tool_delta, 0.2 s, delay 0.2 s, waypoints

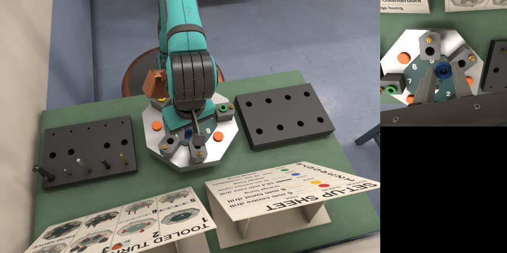R 8 578 290, -1 100 0, -90 -1 -44, 26. Camera 777, 2 88 47, 100 -3 0

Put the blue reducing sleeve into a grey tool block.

R512473534501500498475
